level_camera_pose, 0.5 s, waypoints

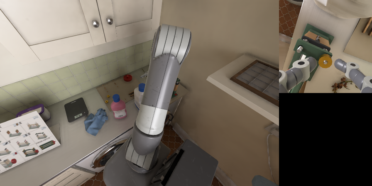R 134 631 665, -2 100 2, -81 -3 58, 33, tips 0 -29 176, 30 124 157, 0 27 178, -30 122 159. Base. Head -49 49. Camera 861, 0 76 65, 100 0 0
R533658416498600502419497558033t500500500i500500500m500500500r500500500 B500500500 E500500

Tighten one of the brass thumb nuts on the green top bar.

R533659416498600501409498541033t500501500i500501499m500499500r500503497 E501500
